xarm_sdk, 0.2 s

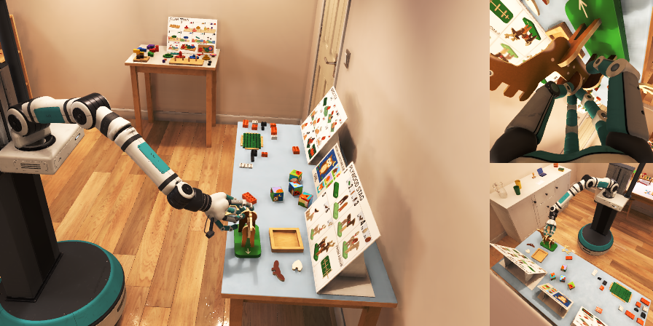R 872 -224 136, 78 34 -52, -30 94 16, 7, tips 0 -7 146, 48 -16 146, 7 12 150, -7 12 151, -48 -16 146. Base. Camera 869 -1363 1048, 0 85 -52, 100 3 5
arm.set_servo_cartesian([871.6, -224.3, 135.6, 163.3, 57.1, -176.2])
arm.set_gripper_position(38)
arm.move_thumb(0.0, -6.8, 146.2)
arm.move_index(47.8, -15.6, 146.1)
arm.move_middle(7.2, 11.9, 150.5)
arm.move_ring(-7.1, 12.0, 150.6)
arm.move_little(-48.2, -16.0, 146.3)
base.move(0.0, 0.0, 0.0)

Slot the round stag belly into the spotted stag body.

arm.set_servo_cartesian([871.9, -224.0, 127.3, 163.4, 57.1, -176.1])
arm.set_gripper_position(0)
arm.move_thumb(0.0, 3.0, 140.5)
arm.move_index(48.1, -15.8, 146.2)
arm.move_middle(3.5, 2.9, 146.2)
arm.move_ring(-3.5, 3.0, 146.4)
arm.move_little(-48.4, -16.2, 146.3)
